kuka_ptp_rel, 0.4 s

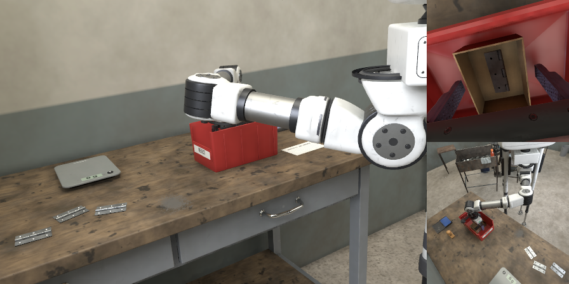R joints 6 100 94 84 80 88 -44, 629 -431 37, 0 0 -100, -71 -71 0, 110. Torso joints 629. Camera 342 683 413, 29 -91 -29, -96 -28 -9

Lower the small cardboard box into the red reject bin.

PTP_REL {A1 0.14, A2 0.93, A3 -0.76, A4 -0.69, A5 -0.85, A6 0.98, A7 0.43}
